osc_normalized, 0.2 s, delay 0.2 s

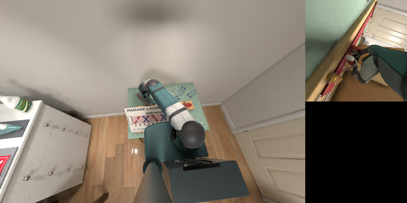R 361 154 51, -85 27 -44, -31 -95 1, 0, tips 17 38 107, 24 51 108, 6 45 63. Base. Head -6 63. Camera -1 166 965, 45 -4 -89, -10 -100 0

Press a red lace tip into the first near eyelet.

[0.018, -0.003, -0.001, 0.000, 0.000, 0.000, 1.00, 0.000, 0.000, 0.000, 0.001, 0.006, 0.006, 0.000, 0.000, 0.000, 0.000, 0.000, 0.000, 0.000, 0.000]
